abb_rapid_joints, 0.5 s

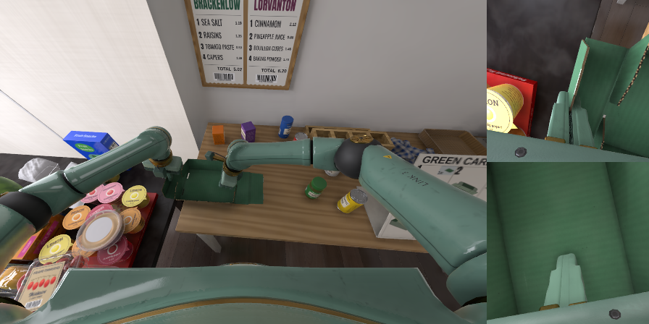R joints 71 6 -102 77 90 -58 3, 430 84 16, 3 37 -93, 100 -6 0, 0. L joints 47 44 -60 99 89 -118 82, 441 287 46, 2 18 -98, -6 -98 -18, 1. Torso joints 383. Base. Head 0 54. Camera 122 0 590, 58 0 -81, 0 -100 0
T_ROB_R: MoveAbsJ [71.2,6.5,-102.0,76.8,89.5,-58.2,2.9], vmax, fine, tool0;
T_ROB_R: g_MoveTo 0.0;
T_ROB_L: MoveAbsJ [46.9,44.2,-60.0,99.5,88.6,-117.7,82.4], vmax, fine, tool0;
T_ROB_L: g_MoveTo 1.2;
Set_torso [382.7];
Set_base [0.0,0.0,0.0];
Set_head [0.0,54.3];

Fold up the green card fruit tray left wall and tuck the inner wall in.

T_ROB_R: MoveAbsJ [70.5,6.1,-102.2,75.6,89.5,-57.9,2.2], vmax, fine, tool0;
T_ROB_R: g_MoveTo 0.1;
T_ROB_L: MoveAbsJ [50.6,36.3,-70.2,95.1,86.7,-132.9,98.4], vmax, fine, tool0;
T_ROB_L: g_MoveTo 0.0;
Set_base [-0.2,0.0,0.0];
